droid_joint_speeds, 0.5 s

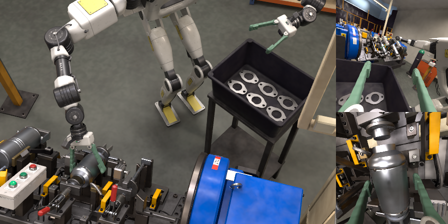R joints 99 81 -68 73 -52 -8 -62, 634 -784 928, 57 -18 -80, -57 -79 -23, 124. L joints 67 47 -21 112 -57 35 -114, 516 134 1100, -2 -100 -7, -99 1 15, 124. Torso joints 386. Camera 1472 -811 2466, -50 24 -83, 48 88 -3

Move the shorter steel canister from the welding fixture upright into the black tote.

[0.00, 0.00, 0.00, 0.00, 0.00, 0.00, 0.00, 0.40, 0.00, 0.00, 0.00, 0.00, 0.00, 0.00, 0.00, 0.00, 0.000]
